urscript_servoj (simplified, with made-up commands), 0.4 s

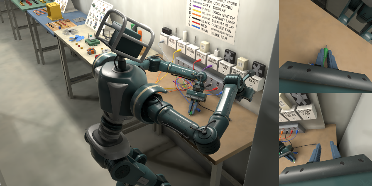R joints 98 88 -76 117 -94 67 19, 475 -379 249, 69 15 -71, 22 -98 0, 30. L joints 78 2 -91 59 -60 87 -99, 414 -77 16, -56 -29 -78, -46 89 0, 12. Torso joints 329. Base. Camera -543 -1132 1021, 43 73 -53, 85 -52 -4
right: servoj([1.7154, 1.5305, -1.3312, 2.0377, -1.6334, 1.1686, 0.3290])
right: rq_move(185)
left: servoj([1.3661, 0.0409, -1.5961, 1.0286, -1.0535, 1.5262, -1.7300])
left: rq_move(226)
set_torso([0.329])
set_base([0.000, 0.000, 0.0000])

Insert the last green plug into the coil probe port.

right: servoj([1.7168, 1.5302, -1.3299, 2.0376, -1.6325, 1.1708, 0.3292])
left: servoj([1.3759, 0.0473, -1.5906, 1.0501, -1.0500, 1.5292, -1.7119])
left: rq_move(255)
